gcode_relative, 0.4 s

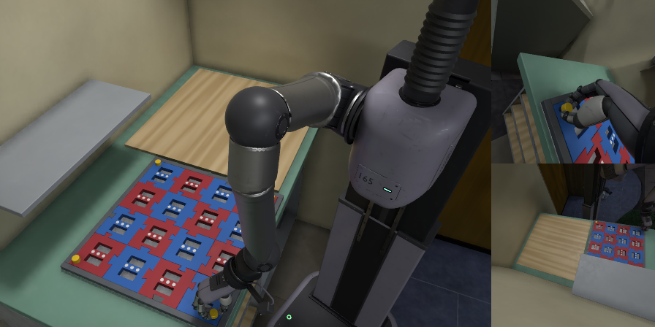R 421 -147 863, 5 2 -100, 74 -67 2, 12, tips 12 27 104, 19 51 105, 6 51 104, -9 35 50. Base. Camera 662 146 1655, -55 -47 -69, -65 76 0

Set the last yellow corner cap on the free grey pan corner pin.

G91 G1 X1.0 Y0.3 Z-6.3 A0.0 B0.0 C0.0 S0.0
M100 (thumb) 1.3 0.4 0.2
M100 (index) 0.5 1.4 0.6
M100 (ring) 0.0 0.0 1.1
